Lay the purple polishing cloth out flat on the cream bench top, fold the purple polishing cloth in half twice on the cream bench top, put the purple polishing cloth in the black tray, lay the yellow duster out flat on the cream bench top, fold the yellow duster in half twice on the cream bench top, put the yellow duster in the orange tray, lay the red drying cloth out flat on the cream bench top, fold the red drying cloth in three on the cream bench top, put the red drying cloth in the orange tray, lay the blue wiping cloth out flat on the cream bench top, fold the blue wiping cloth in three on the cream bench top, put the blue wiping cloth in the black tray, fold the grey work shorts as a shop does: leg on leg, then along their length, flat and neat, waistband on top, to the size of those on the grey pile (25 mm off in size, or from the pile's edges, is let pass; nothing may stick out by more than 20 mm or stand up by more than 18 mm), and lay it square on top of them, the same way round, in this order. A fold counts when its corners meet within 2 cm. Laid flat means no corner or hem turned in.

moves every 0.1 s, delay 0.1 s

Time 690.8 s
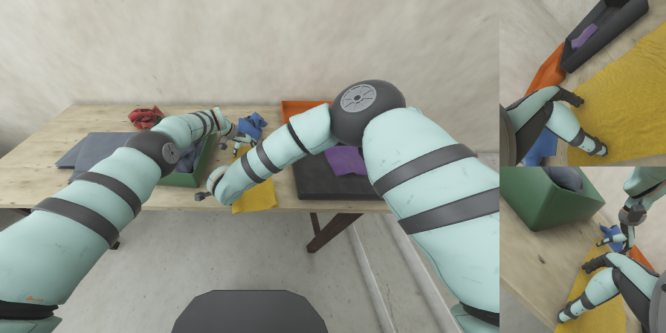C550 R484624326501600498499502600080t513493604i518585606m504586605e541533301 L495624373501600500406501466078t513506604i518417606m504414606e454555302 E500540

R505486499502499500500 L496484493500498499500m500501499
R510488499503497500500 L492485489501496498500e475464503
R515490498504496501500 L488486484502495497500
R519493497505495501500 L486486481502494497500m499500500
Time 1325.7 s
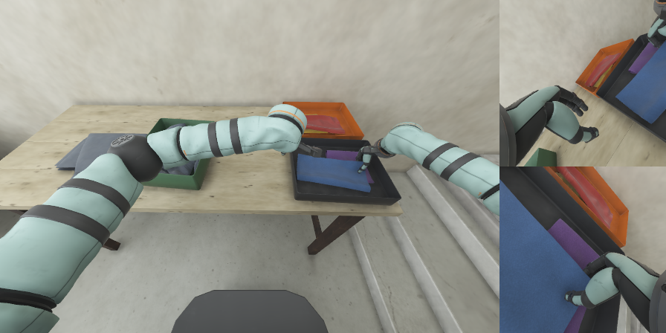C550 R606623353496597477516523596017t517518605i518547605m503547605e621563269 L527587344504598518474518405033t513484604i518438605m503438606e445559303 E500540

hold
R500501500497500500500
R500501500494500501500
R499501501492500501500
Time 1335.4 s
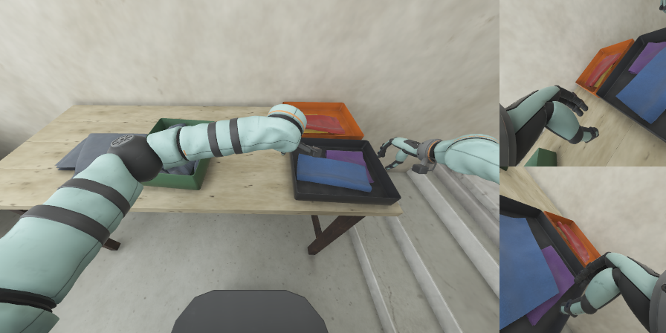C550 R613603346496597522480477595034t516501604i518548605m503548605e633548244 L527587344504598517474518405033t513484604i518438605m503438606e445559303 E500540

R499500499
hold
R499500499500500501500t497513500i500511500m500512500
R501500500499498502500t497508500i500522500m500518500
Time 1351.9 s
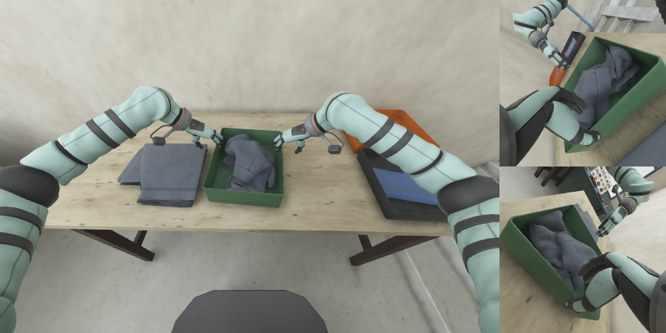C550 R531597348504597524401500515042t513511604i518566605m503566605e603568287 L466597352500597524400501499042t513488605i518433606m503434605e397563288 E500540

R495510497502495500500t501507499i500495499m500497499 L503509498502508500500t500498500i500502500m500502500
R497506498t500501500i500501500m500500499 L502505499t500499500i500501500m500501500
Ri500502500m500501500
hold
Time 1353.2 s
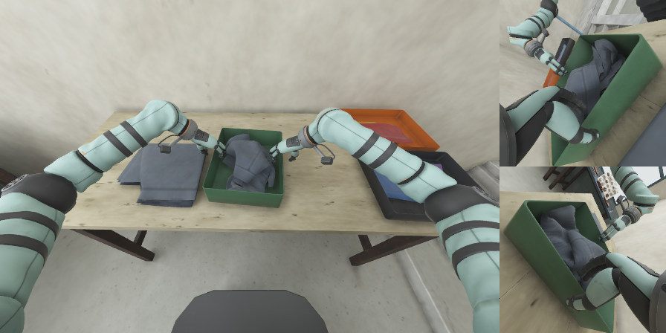C550 R529607348503597526400500509040t513513605i518565605m503565605e601575285 L467607353503597526400500509039t513487605i518435606m503435605e401570288 E500540

R500511501 L500511502
R500507500 L500507501
R500504499
L500501499
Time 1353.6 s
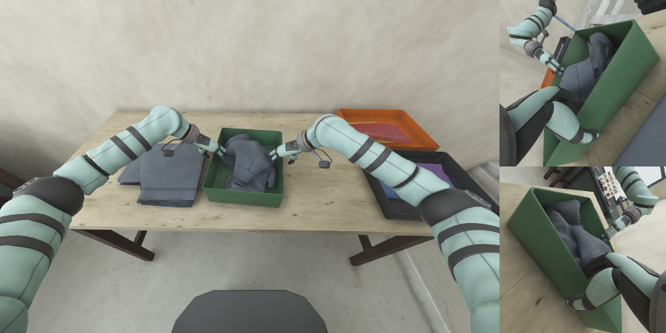C550 R529611349503597526400500509040t513513605i518565605m503565605e600577285 L467612354503597526401500510039t513487605i518435606m503435605e402573288 E500540

hold
hold
Rt500503500i500498500m500498500 Lt500497500i500503500m500503500
Rt500506500i500495500m500495500 Lt500495500i500506500m500505500
Lt500495500m500505500
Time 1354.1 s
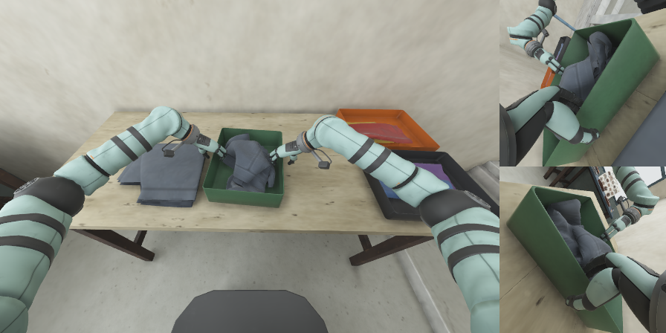C550 R529612349503597526400501509037t513514605i518564605m503564605e600577285 L467612354503597526401500510036t513485605i518436606m503437605e402573288 E500540

Rt500505500i500496500m500495500 Lt500495500i500506500m500505500
Rt500505500i500496500m500495500 Lt500496500i500506500m500505500
Rt500505500i500496500m500495500 Lt500495500i500506500m500505500
Rt500505499i500496500m500495500 Lt500495500i500506500m500505500
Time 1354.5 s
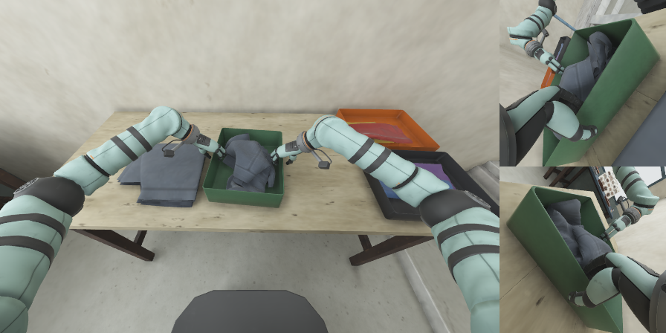C550 R529612349503597526400501509025t513521605i518558605m503558605e600577285 L467612354503597526401500510023t513480605i518444606m503443605e402573288 E500540

Rt500505499i500496500m500495500 Lt500495500i500506500m500505500
Rt500504500i500496500m500495500 Lt500495500i500507500m500505500
Ri500496500m500495500 Lt500495500i500507500m500506500
Rt500503500i500496500m500495500 Lt500495500i500507500m500506500
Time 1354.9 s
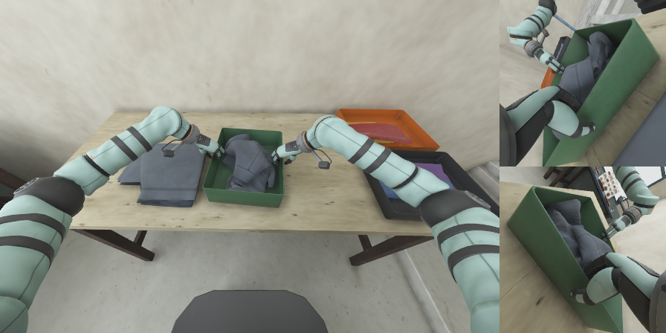C550 R529612349503597526400501509014t513526604i518553605m503551605e600577285 L467612354503597526401500510010t513474605i518452606m503449606e402573288 E500540

Rt500504500i500496500m500495500 Lt500495500i500506499m500506500
Rt500504500i500496500m500495500 Lt500494500i500502499m500506500
Rt500504500i500496500m500500499 Lt500494500m500501500
Rt500504500i500496500m500501499 Lt500496499i500503499m500502499
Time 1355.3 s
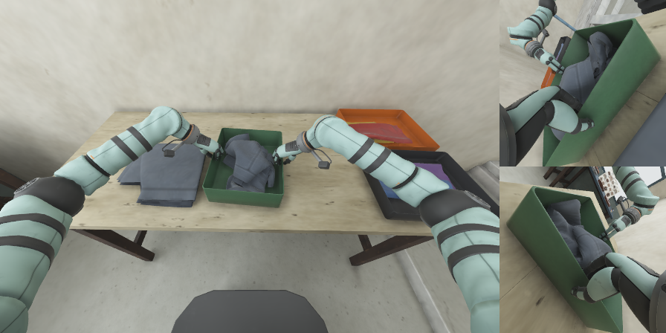C550 R529612349503597526400500509006t513530604i518549605m503548606e600577285 L467612354503597526401500510001t513468605i518455606m503455606e402573288 E500540

Rt500504500i500495500 Lt501489495i499511496m500506496
Rt500504500i499500500 L500501499t502480490i498519492m501510495
Rt500501500i499498499 Lt503473485i497523489m501513493
Rt500508497i499493497m500497499 Li497521489m501511494
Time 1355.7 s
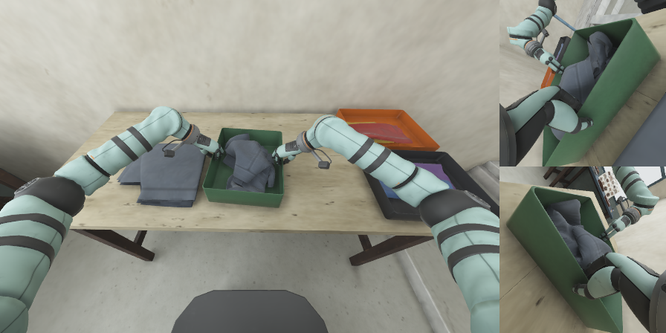C550 R529612349503597526400500509002t513534605i518548606m503549605e600577285 L467612354503597526401500510000t513466604i518456606m504456605e402573288 E500540

Rt502518491i499485494m500493497 Li498521489
Rt503526485i499479490m501490495
Rt503524486
Rt503524487
Rm500492496
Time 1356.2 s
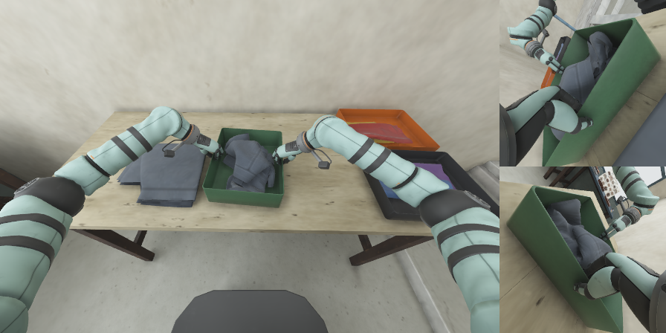C550 R529612349503597526400500509000t513537603i517546605m504547604e600577285 L467612354503597526401500510000t513466604i518457606m504456605e402573288 E500540

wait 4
R500496500 L499496499
R500493500 L499493499
R500492499 L500491499
R500492499 L500490499
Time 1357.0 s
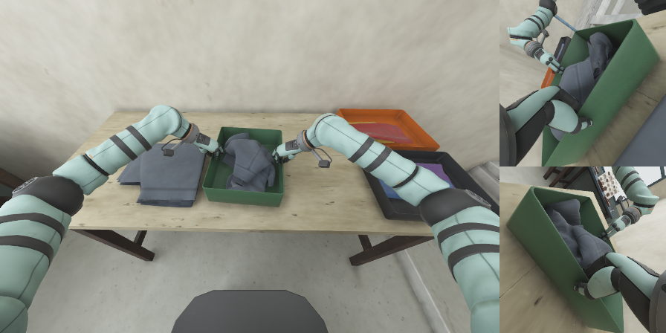C550 R529611349503597526400500509000t513537603i517546605m504547604e600577285 L467611354503597526401500510000t513466604i518457606m504456605e402572288 E500540

R499491499 L500490499
R499492500 L500492499
L500495499500499500500
hold
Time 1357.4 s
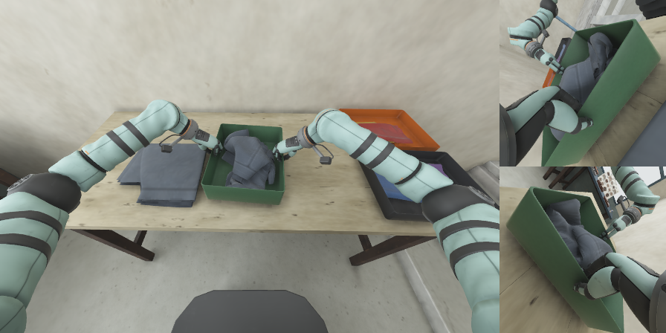C550 R529607349503597526400501509000t513536603i517546605m504547604e600575286 L467607354503597526401500510000t513466604i518457606m504456605e402570289 E500540

R500499498 L500498498
hold
hold
hold
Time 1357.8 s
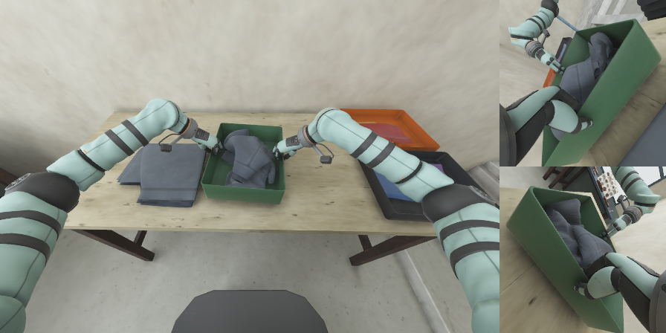C550 R529607349503597526400500509000t513536603i517546605m504547604e600575286 L467606354503597526400500509000t513466604i518457606m504456605e402570289 E500540

R499495501 L500496501
R499490503 L500491503
R499486505 L500487505501500501500
R499483507 L501484506
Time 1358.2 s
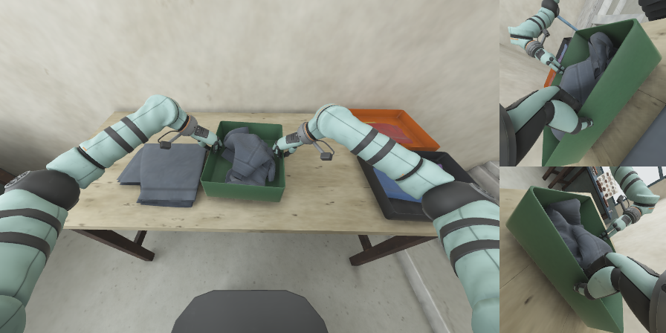C550 R528604350503597526400500509000t513536603i517546605m504547604e600573287 L467604356503597526400500509000t513466604i518457606m504456605e402569289 E500540

R499482508 L501483508
R500484509 L501484509t504473486m500509496
R500489512 L501488513
R500494517500500499500 L500493516
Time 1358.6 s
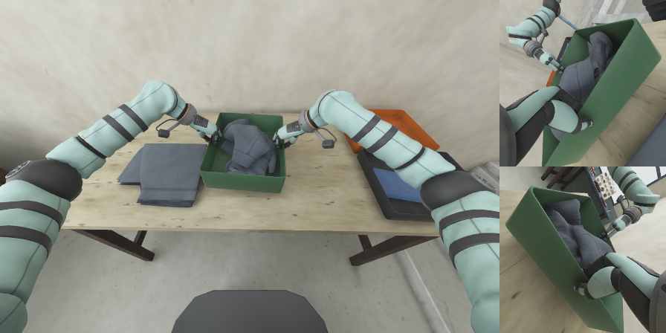C550 R528597355503597526400500509000t513536604i517545605m504546604e598569290 L467597360502596526400499509000t513467604i518457606m502457605e405565292 E500540

R500495518 L500495518
R500495518500500500500 L500495518
R500495518 L500495518
R499495518 L500495518
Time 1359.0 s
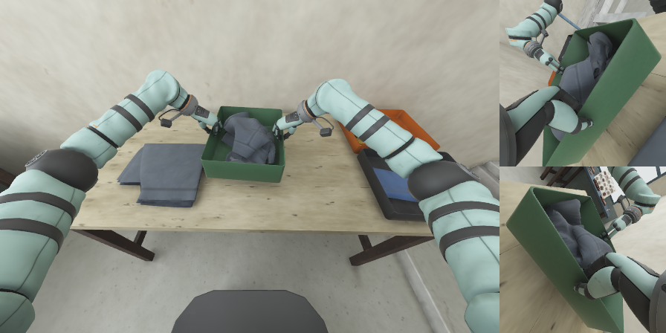C550 R528595363503597525400501509000t513536603i517546605m504546604e592567294 L467595369502597526400500510000t513467604i518457606m502457606e412562296 E500540

R499494518 L500495518
R500494517 L500495517501500500500
R500496513 L500496513
R500497509 L500497508
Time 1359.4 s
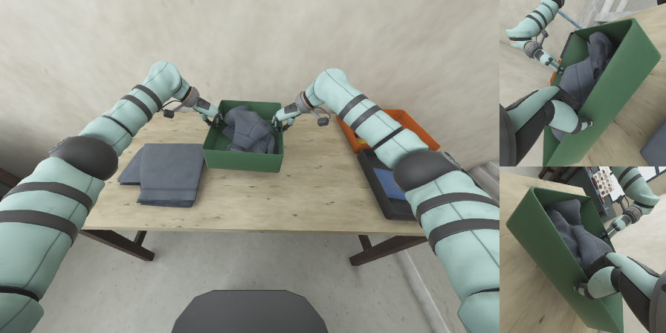C550 R528593372503597525400501509000t513536603i517545605m504546604e584564298 L467593377503597526400500510000t513467604i518457606m502457606e423558301 E500540

L500498503
hold
R500499498 L500499498
hold
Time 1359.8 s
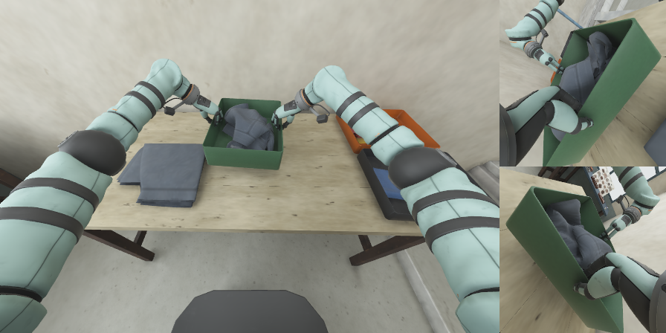C550 R528593374503597525400501509000t513536603i517546605m504546604e582562299 L467593379502596526400500510000t513467604i518457606m501457606e428555302 E500540

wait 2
L500499497
hold
L499499497
hold
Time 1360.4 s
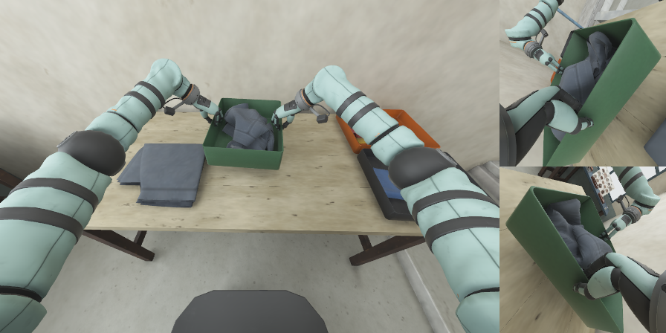C550 R528593374503597525400501509000t513536603i517546605m504546604e582562299 L467593379502596526400500510000t513467604i518457606m502457606e427555302 E500540

Lt503473485m503509494
hold
B500501500
B500503500
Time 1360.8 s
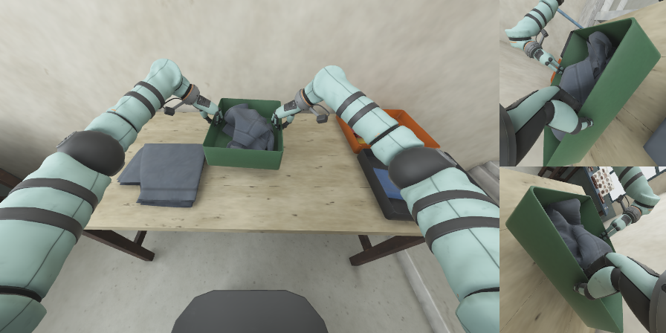C550 R528593374503597525400501509000t513536603i517546605m504546604e582562299 L467592379502596526400500510000t513466604i518457606m505457605e427555302 E500540

B501506500
B501507500
B501508500
B501508500
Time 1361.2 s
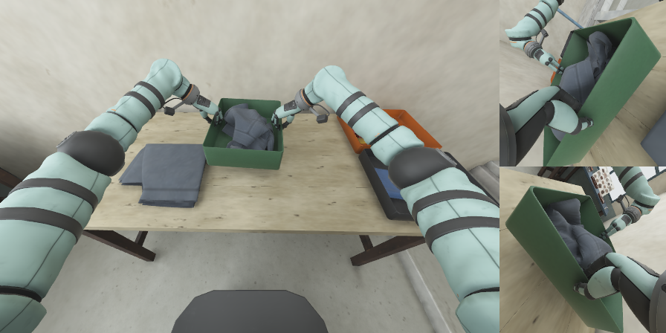C550 R528593374503597525400501509000t513536603i517546605m504546604e582562299 L467592379502596526400500510000t513467604i518457606m506457605e427555302 E500540

B501505500
hold
B500501500
hold
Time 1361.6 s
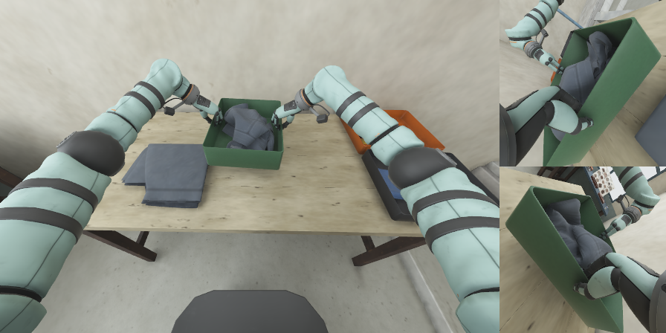C550 R528593374503597525400501509000t513536603i517546605m504546604e582562299 L467593379502596526400500510000t513467604i518457606m506457605e428555302 E500540

hold
B500501500
Ri499480490m500493497 B500502500
B500502500
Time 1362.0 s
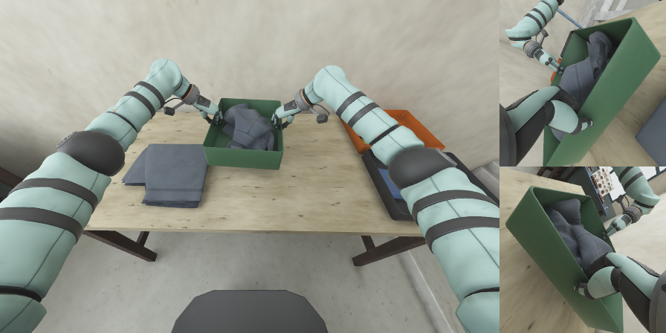C550 R528593374503597525400501509000t513536603i517546605m504546604e582562299 L467592379502596526400500510000t513466604i518457606m506457605e427555302 E500540

B500502500
B501503500
B501503500
B500503500
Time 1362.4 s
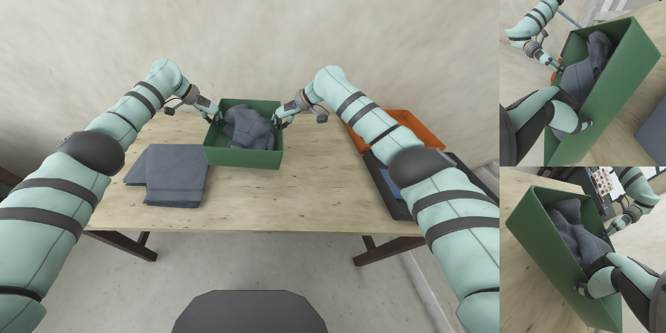C550 R528593374503597525400501509000t513536603i518546605m503546604e582562299 L467592379502596526400500510000t513467604i518457606m506457605e427555302 E500540

B500503500
Lt504473486m498510495 B501504500
Rt504524487 B501504500
B500504500
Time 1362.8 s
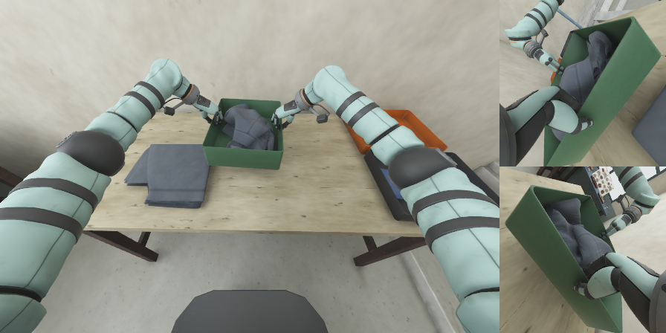C550 R528593374503597525400501509000t513536603i518546605m503547604e582562299 L467592379502596527400500510000t513467604i518457606m507457605e427555302 E500540

B500504500
B501505499
B501505500
Lm497511494 B500505500
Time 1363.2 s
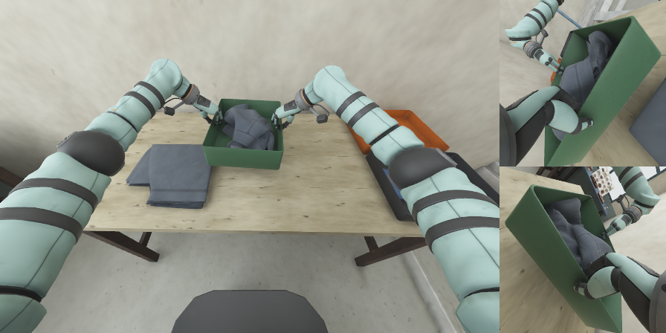C550 R528593374503597525400501509000t514536604i518545605m503546604e582562299 L467592379502596527400500510000t514467604i518457606m507457605e427555302 E500540

B500505500
B501505500
Lm499509495 B501505500
B501505500
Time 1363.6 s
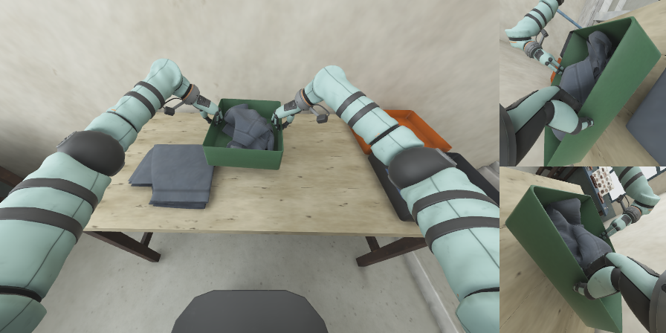C550 R528593374503597525400501509000t514536604i518545605m503546604e582562299 L467592379502596527400500510000t514467604i518457606m505457605e427555302 E500540

B501505500
Lm498511494 B500506500
B500506500
Lm499509495 B501505500
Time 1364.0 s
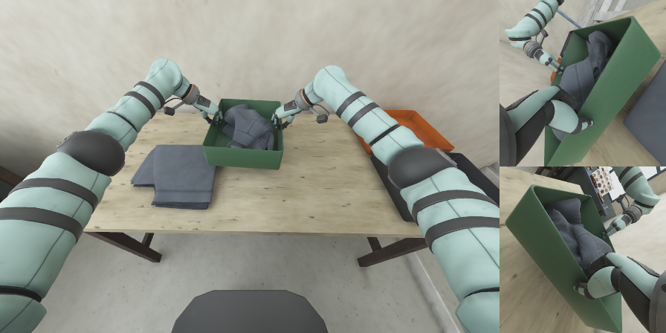C550 R528593374503597525400501509000t514536604i518545605m503546604e581562299 L467593379502596526400500510000t514467604i518457606m505457605e427555302 E500540

Lm502505498 B501505500
B501505499
Rt503523488i498480489 Lm501507497 B501505499
Lm501508496 B500505500
